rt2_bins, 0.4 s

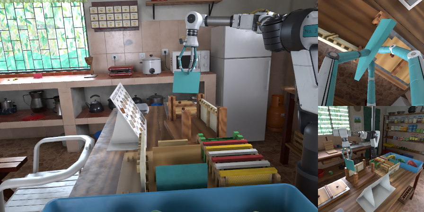R 168 -761 320, 11 -3 -99, -7 -100 2, 20, tips 0 -7 200, 18 12 200, -18 12 200. Base. Camera 634 544 496, -21 -94 -26, -97 22 -4

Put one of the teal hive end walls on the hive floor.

0 128 128 122 128 128 129 226 128 128 128 128 128 128 128 128 128 128 128 128
